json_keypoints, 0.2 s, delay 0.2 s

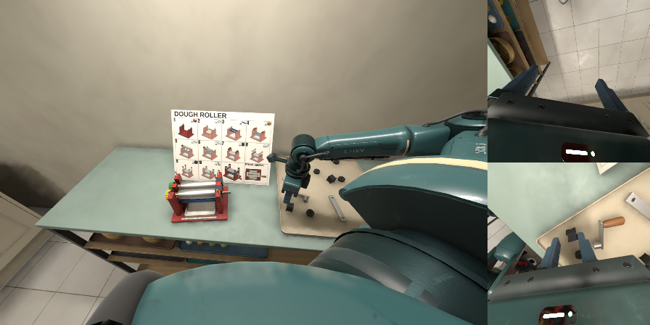R 307 -349 87, 0 1 -100, 57 -82 0, 34. L 274 419 253, 0 0 -100, -50 87 0, 110. Base. Head -31 43. Camera 100 -43 563, 62 -38 -69, -52 -86 0
{"right": {"points": [307.4, -350.1, 206.8, 291.6, -327.2, 86.9, 322.9, -371.7, 86.6]}, "left": {"points": [273.9, 419.6, 373.1, 241.8, 475.6, 252.8, 307.0, 363.1, 253.4]}, "base": [0.0, 0.0, 0.000], "head": [-0.542, 0.755]}

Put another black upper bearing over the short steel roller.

{"right": {"points": [291.8, -366.8, 177.7, 273.5, -345.7, 57.8, 309.3, -386.5, 57.5]}, "left": {"points": [274.0, 419.5, 372.9, 241.9, 475.5, 252.7, 307.0, 363.0, 253.2]}, "base": [0.1, 0.0, 0.000]}
